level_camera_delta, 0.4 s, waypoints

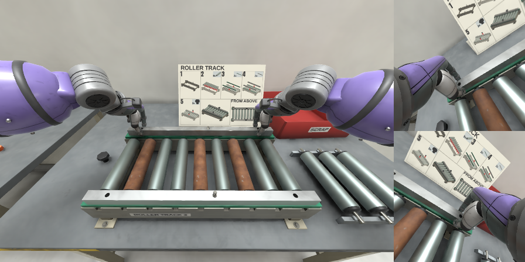R 219 297 374, 0 100 0, 0 0 100, 7, tips 15 31 124, 15 62 125, 6 45 63, -10 43 56. L -201 297 375, 0 100 0, 0 0 -100, 6, tips 16 -32 124, 17 -63 125, 6 -45 63, -10 -43 56. Base. Head 0 39. Camera 1212, 0 63 78, 100 0 0

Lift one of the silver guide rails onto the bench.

R500489500500500500493t504530487i506470486m500500499r500500500 L500489500500500500494t502471487i503528487r500500500 B500500500
